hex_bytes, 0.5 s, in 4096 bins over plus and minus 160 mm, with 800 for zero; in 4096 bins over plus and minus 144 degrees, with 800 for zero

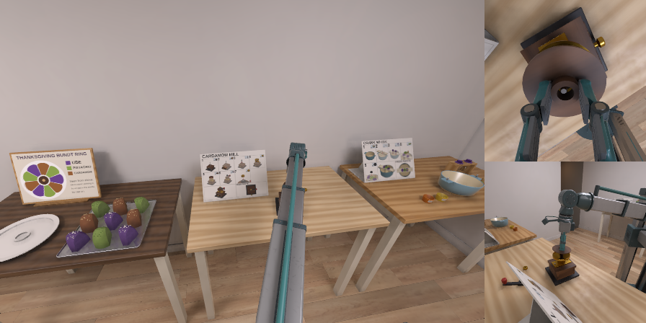R 279 626 841, 5 99 10, 85 1 -53, 31. Base. Camera 1651, 0 49 87, 100 0 0

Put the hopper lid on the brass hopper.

8337E88267FE7FC800FFF800800800
